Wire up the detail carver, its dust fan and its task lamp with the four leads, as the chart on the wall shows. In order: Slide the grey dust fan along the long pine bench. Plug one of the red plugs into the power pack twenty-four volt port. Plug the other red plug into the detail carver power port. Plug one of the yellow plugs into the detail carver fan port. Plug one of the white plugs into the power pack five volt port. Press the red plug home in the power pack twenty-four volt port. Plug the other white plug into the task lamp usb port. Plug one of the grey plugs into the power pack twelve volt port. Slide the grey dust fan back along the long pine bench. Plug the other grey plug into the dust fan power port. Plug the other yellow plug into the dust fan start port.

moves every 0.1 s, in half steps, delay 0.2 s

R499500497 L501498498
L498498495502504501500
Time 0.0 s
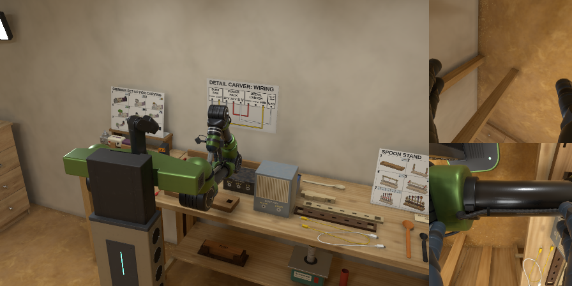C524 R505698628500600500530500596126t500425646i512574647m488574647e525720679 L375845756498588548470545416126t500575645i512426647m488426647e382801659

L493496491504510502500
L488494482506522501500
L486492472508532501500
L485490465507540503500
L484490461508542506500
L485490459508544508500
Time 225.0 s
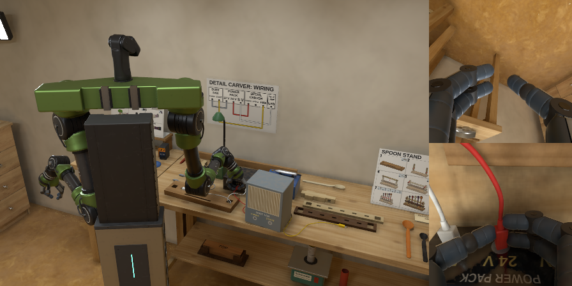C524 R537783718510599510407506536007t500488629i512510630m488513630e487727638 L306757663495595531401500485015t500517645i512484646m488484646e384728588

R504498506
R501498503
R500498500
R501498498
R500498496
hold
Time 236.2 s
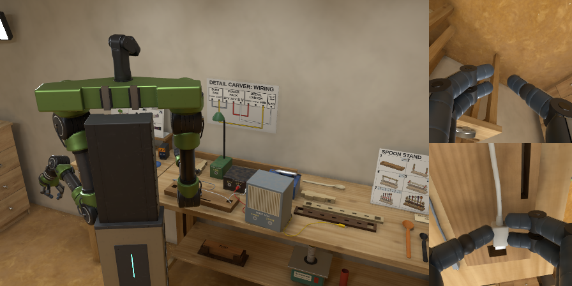C524 R465775719488599498455492411011t500485628i512513631m488513630e477731619 L306757664495595531401500485015t500517645i512484646m488484646e384728588

R530492511500546500500
R531492514500548500500
R532494516500548500500
R535494520499550502500
R536496522500550500500
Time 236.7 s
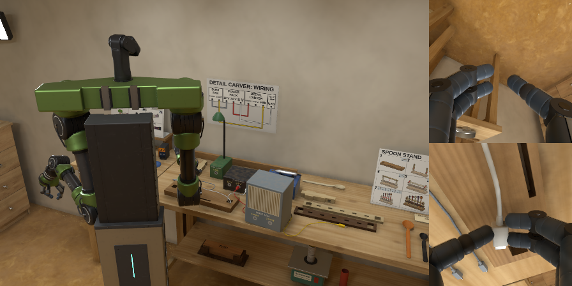C524 R470774721487599501432492427011t500485628i512513631m488513630e477730622 L306757664495595531401500485015t500517645i512484646m488484646e384728588

R536496522500550500500
R535496524500550500500
R535498524500550500500
R536500527500550500500
R536502529500548500500
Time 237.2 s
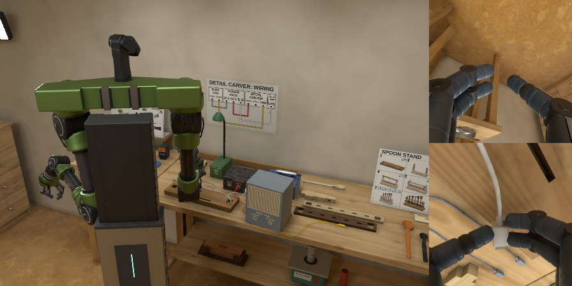C524 R478773725488599505411491455011t500485628i512513631m488513630e476729628 L306757664495595531401500485015t500517645i512484646m488484646e384728588

R537504531500548500500
R536506533500550500500
R539510536500550500500
R538512538502550501500
R541514542502550501500
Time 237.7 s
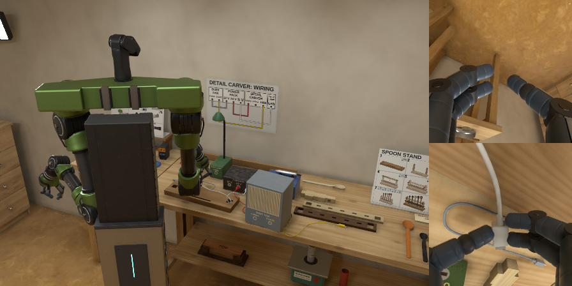C524 R486775733490599510401491491011t500485628i512513631m488513630e477727639 L307757664495595531401500485015t500517645i512484646m488484646e384728588

R542516544503550499500
R542518549503548499500
R543518551501548498500
R544518558500538500500
R545518561500528500500i500494496
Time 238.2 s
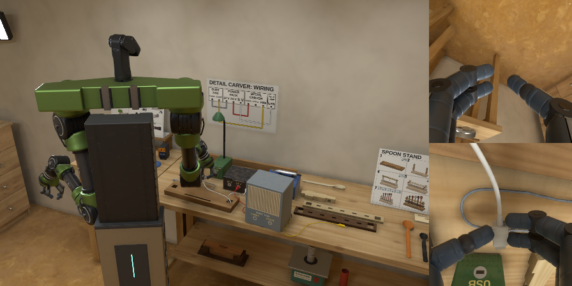C524 R494778742494599513404491525011t500485628i512513631m488513630e479722652 L307757664495595531401500485015t500517645i512484646m488484646e384728588

R541516557502516501500t500507496i500493495m500493496
R533514549t500508496i500492495m500492496
R521508531t500509495i500491495m500491495
hold
Rt500510495
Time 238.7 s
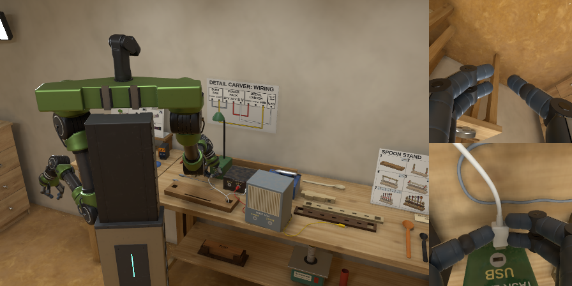C524 R502782753495599514408490537011t500485627i512513630m488513630e482714666 L307757664495595531401500485015t500517645i512484646m488484646e384728588

hold
hold
R503498503500502500500
R506500507502502501500
R507500509501502503500
R507502509503502503500
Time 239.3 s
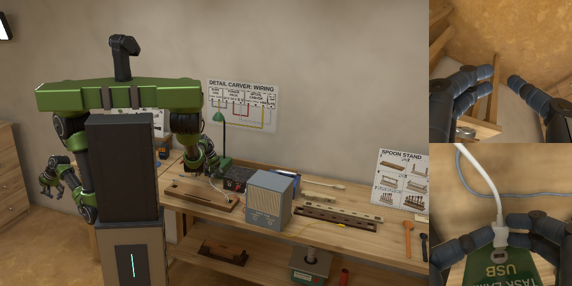C524 R502782754495599515408490537011t500486627i512513630m488513630e482713667 L307757664495595531401500485015t500517645i512484646m488484646e384728588

R507502509
R507500509503502503500
R505498509
R503498503
hold
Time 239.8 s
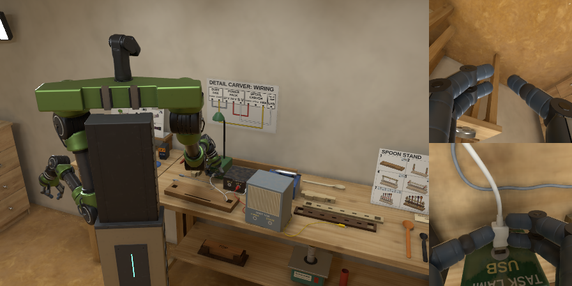C524 R504783756494598516408488538011t500486627i512513630m488513630e483711669 L307757664495595531401500485015t500517645i512484646m488484646e384728588

hold
R501498498i500490494m500490494
Ri500489494
R502498501
R503498503
R506498507
R505498509
